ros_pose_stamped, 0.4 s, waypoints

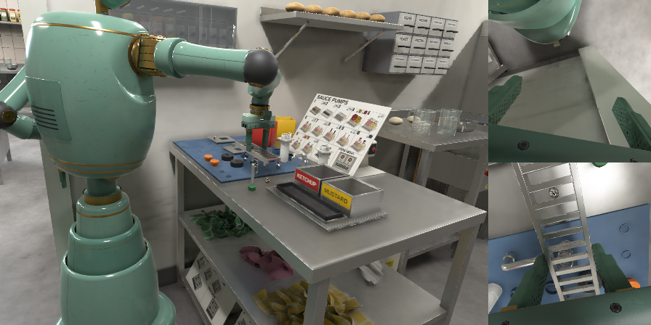R 341 -421 953, 0 1 -100, -87 49 0, 53. L 70 262 711, 1 2 -100, -53 85 1, 110. Base. Camera -650 -974 1271, 81 49 -32, 53 -84 5
right_pose: {position: {x: 0.3409, y: -0.4208, z: 0.9530}, orientation: {x: -0.507, y: 0.862, z: 0.003, w: 0.003}}
right_gripper: {position: 0.0533}
left_pose: {position: {x: 0.0699, y: 0.2624, z: 0.7107}, orientation: {x: -0.274, y: 0.962, z: 0.006, w: 0.007}}
left_gripper: {position: 0.1100}
base: {forward: 0.0000, left: 0.0000, turn_left: 0.000}

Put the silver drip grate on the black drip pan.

right_pose: {position: {x: 0.2793, y: -0.5613, z: 0.9473}, orientation: {x: -0.506, y: 0.863, z: 0.001, w: 0.001}}
right_gripper: {position: 0.0433}
left_pose: {position: {x: 0.0700, y: 0.2626, z: 0.7106}, orientation: {x: -0.274, y: 0.962, z: 0.007, w: 0.007}}
